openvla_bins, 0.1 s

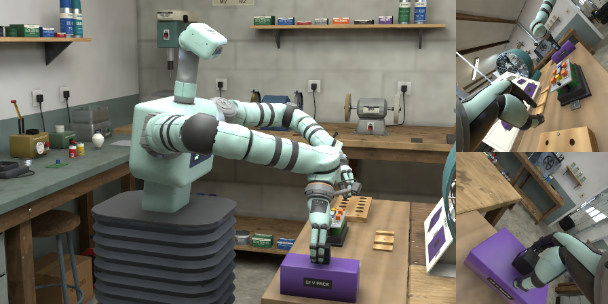R 201 218 1293, 0 98 18, -29 18 -94, 56, tips 13 5 105, 17 74 105, 4 73 105. L 361 130 1802, 11 95 -29, -21 31 93, 8, tips 13 -24 104, 13 -54 105, 6 -36 62. Base. Camera 542, 0 -98 -18

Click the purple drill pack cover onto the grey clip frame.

129 130 128 128 128 128 161 128 130 128 128 126 128 128 126 128 128 128 128 128 128 128 26 128 128 128 128 128 128 128 128 128 128 128 128
